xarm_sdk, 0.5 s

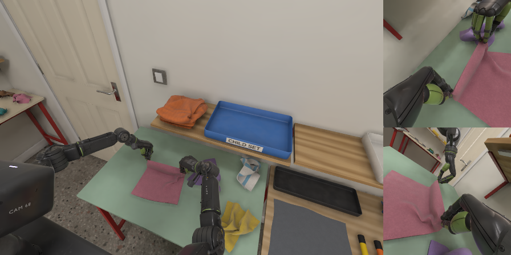R 598 -36 76, 13 32 -94, 32 88 34, 0, tips 14 37 125, 23 48 125, 4 51 126, -13 47 121, -28 49 109. L 600 182 75, -18 -13 -97, -86 49 9, 0, tips 13 -41 125, 20 -48 125, 5 -46 124, -12 -47 121, -28 -49 109. Base. Camera 65 -306 923, 69 28 -67, 38 -92 0
right.set_servo_cartesian([597.8, -36.2, 76.0, 159.9, 0.5, 160.0])
right.set_gripper_position(0)
right.move_thumb(14.5, 37.0, 125.1)
right.move_index(22.8, 48.5, 125.0)
right.move_middle(3.9, 50.9, 125.8)
right.move_ring(-12.5, 47.0, 121.2)
right.move_little(-28.0, 49.2, 109.1)
left.set_servo_cartesian([600.2, 182.1, 74.6, 174.7, -11.9, -118.7])
left.set_gripper_position(0)
left.move_thumb(12.8, -41.5, 124.6)
left.move_index(20.3, -47.6, 124.6)
left.move_middle(4.5, -46.4, 124.3)
left.move_ring(-12.1, -47.0, 121.2)
left.move_little(-27.8, -49.2, 109.1)
base.move(0.0, 0.0, 0.0)

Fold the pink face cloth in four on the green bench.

right.set_servo_cartesian([586.2, -36.3, 83.7, 160.1, 2.6, 159.4])
right.move_thumb(17.2, 60.3, 115.5)
right.move_index(19.9, 37.0, 120.6)
right.move_middle(4.4, 43.6, 122.1)
right.move_ring(-12.5, 47.8, 121.1)
right.move_little(-27.8, 49.7, 109.0)
left.set_servo_cartesian([582.0, 182.8, 87.5, 178.2, -12.2, -118.3])
left.move_thumb(17.0, -62.6, 116.0)
left.move_index(19.2, -36.4, 119.6)
left.move_middle(4.8, -42.1, 122.1)
left.move_little(-27.7, -49.9, 109.1)
base.move(-0.2, 0.0, 0.0)
